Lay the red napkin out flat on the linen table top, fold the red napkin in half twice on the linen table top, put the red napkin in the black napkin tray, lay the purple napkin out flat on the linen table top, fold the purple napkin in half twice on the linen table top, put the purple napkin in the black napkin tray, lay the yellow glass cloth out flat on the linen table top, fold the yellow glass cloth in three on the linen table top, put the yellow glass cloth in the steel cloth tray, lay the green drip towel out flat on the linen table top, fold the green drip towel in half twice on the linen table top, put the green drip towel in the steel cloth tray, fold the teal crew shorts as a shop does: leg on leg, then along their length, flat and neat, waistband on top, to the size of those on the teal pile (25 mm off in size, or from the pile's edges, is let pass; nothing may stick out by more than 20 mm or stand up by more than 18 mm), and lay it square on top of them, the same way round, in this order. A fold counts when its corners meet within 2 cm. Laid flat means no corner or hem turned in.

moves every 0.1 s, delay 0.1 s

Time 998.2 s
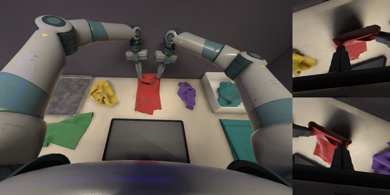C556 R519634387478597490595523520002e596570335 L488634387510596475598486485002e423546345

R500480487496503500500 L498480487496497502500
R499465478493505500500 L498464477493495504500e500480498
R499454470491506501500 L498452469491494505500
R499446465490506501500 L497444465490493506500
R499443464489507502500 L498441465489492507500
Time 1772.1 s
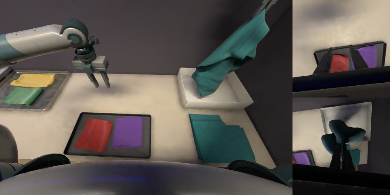C556 R603541371500600500596500471005e633501296 L440611345500600500600500497051e361551313

hold
hold
hold
hold
hold
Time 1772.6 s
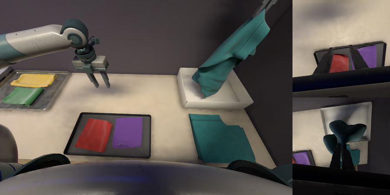C556 R603541371500600500596500471005e633501296 L440611345500600500600500497051e361551313

hold
hold
hold
hold
hold
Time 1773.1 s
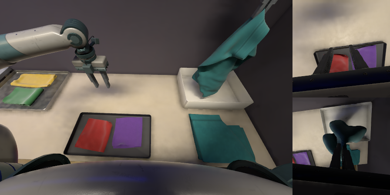C556 R603541371500600500596500471005e633501296 L440611345500600500600500497051e361551313

hold
hold
hold
hold
hold
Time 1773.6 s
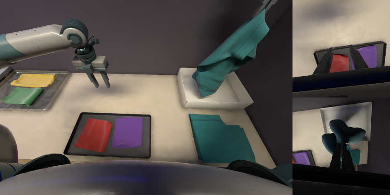C556 R603541371500600500596500471005e633501296 L440611345500600500600500497051e361551313

hold
hold
hold
hold
hold
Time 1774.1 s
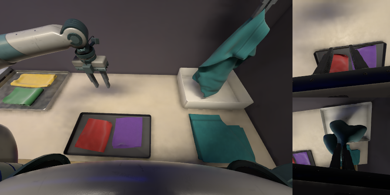C556 R603541371500600500596500471005e633501296 L440611345500600500600500497051e361551313

hold
hold
hold
hold
hold
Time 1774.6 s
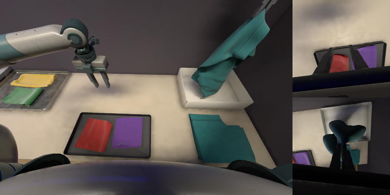C556 R603541371500600500596500471005e633501296 L440611345500600500600500497051e361551313

hold
hold
hold
hold
hold
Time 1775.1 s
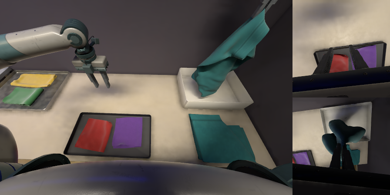C556 R603541371500600500596500471005e633501296 L440611345500600500600500497051e361551313

hold
hold
hold
hold
hold
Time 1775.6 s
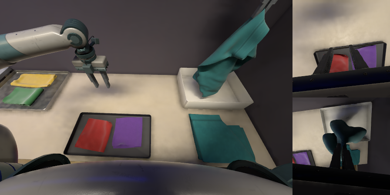C556 R603541371500600500596500471005e633501296 L440611345500600500600500497051e361551313

hold
hold
hold
hold
R499495498e497496502 L499496499e501497501
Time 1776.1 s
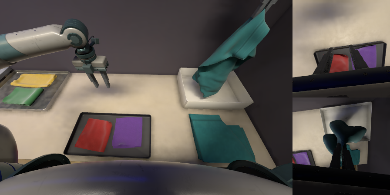C556 R603541371500600500596500471005e633501296 L440611345500600500600500497051e361551313

R499490498e497491502 L499491499e501492501
R499483498e497484503 L500484499e501485501
R499476498e497479503 L500477498e501480501
R500470498e496475504 L500471498e502475502
R500468499e496474504 L500470499e501474502
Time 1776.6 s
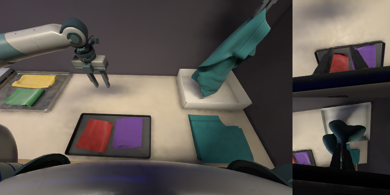C556 R603540371500600500596500471005e633501296 L440611345500600500600500497051e361550313

R499470499e497473504 L500471499e501474501
R499470499e497472504 L500471499e501473501
R499471498e498472503 L499471499e501473501
R500470498e498472503 L499471499e501473501
R500470498e498472503 L499471498e501473501
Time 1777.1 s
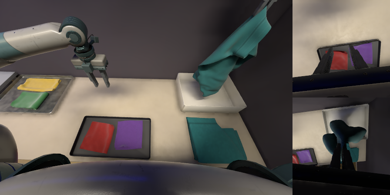C556 R603539371500600500596500471005e632500296 L440610345500600500600500497051e361550313

R500470498e498472503 L500471498e501472501
R499470498e497472503 L500471498e501472501
R499472498e497473503 L500473499e501474502
R499472498e497474503 L500473499e501475502
R499473499e498475503 L500475499e501476501
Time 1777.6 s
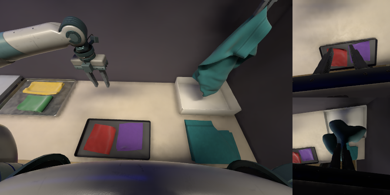C556 R603539371500600500596500471005e632499296 L440609345500600500600500497051e361549313

R500472499e498474504 L500473499e501475501
R500471498e498473504 L499472499e501473501
R500470498e497472503 L499471499e501472501
R499471498e497473503 L499472498e501474501
R499473498e497474503 L500474498e501475501
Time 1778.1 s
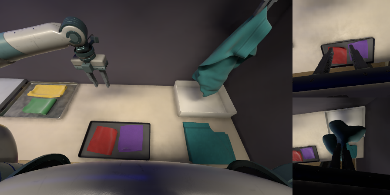C556 R603539371500600500596500471005e632500296 L439610345500600500600500497051e361550313

R499476498e499476503 L500477498e501477501
R499482498e500480503 L500483499e501481501
hold
hold
R500497499
